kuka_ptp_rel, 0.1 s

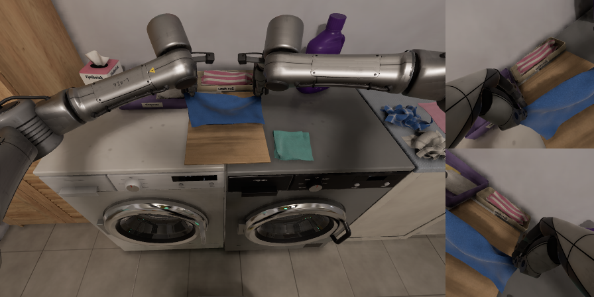R joints 80 50 -78 107 52 -73 81, 718 -113 152, 0 0 -100, 100 0 0, 0, tips 19 49 132, 24 59 134, 6 59 134, -11 56 132. L joints 65 39 -55 104 42 -90 68, 718 99 154, 0 0 -100, -100 0 0, 0, tips 18 -47 132, 24 -62 135, 7 -61 135, -11 -57 131. Torso joints 707. Base. Head 0 49. Camera 135 0 553, 66 0 -76, 0 -100 0

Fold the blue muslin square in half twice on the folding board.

; hold
